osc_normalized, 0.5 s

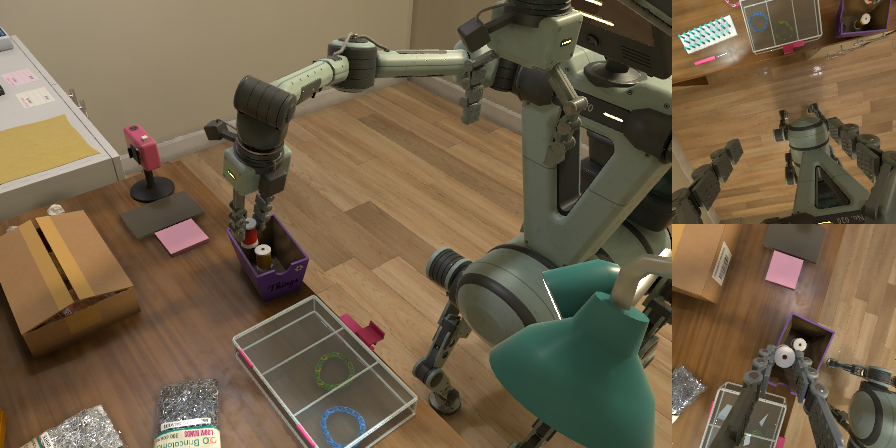R 701 -189 134, 3 -29 -96, -100 -9 -1, 26. L 473 91 332, 0 0 -100, 0 -100 0, 116. Camera 1009 450 680, -47 -63 -62, -80 60 0

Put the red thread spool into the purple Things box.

[-0.149, 0.115, -0.015, -0.001, 0.004, -0.308, 0.65, 0.000, 0.000, 0.000, 0.000, 0.000, 0.000, -1.00]
